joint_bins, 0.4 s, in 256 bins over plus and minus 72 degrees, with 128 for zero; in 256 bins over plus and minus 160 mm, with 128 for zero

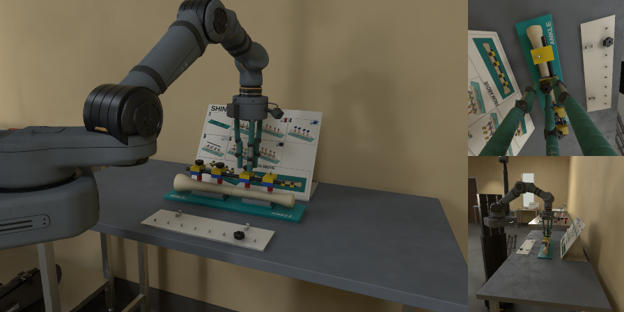R joints 15 -47 45 72 -21 74 -149, 593 204 982, 0 0 -100, -32 -95 0, 35. Torso joints 799. Base. Camera 109 -679 1273, 43 87 -26, 90 -44 2

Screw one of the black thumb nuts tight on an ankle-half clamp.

131 125 129 126 128 129 187 36 128 128 128 128
